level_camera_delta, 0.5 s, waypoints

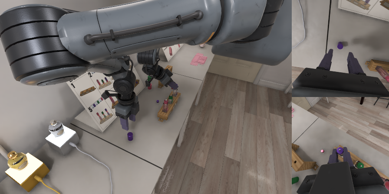R 164 538 751, 68 71 21, 30 0 -96, 20. L -70 527 463, 0 100 0, 46 0 89, 46. Camera 1440, 0 64 77, 100 0 0

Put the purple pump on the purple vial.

R500510500500500500494 L500500500
